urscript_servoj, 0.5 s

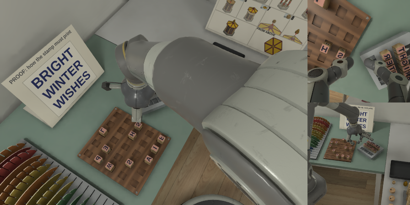R joints -34 42 -30 99 12 49 14, 632 96 74, 6 -4 -100, 82 -57 7, 20, tips 0 -23 176, 30 123 159, 0 21 178, -30 124 157. Torso joints 755. Camera 310 263 749, 40 -28 -87, -51 -86 5
servoj([-0.5887, 0.7297, -0.5269, 1.7354, 0.2123, 0.8617, 0.2445])
rq_move(221)
set_thumb([0.000, -0.023, 0.176])
set_index([0.030, 0.123, 0.159])
set_middle([0.000, 0.021, 0.178])
set_ring([-0.030, 0.124, 0.157])
set_torso([0.755])

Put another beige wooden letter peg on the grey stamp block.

servoj([-0.8360, 0.7344, -0.6616, 1.8392, 0.3149, 0.8680, 0.7228])
rq_move(220)
set_index([0.030, 0.125, 0.157])
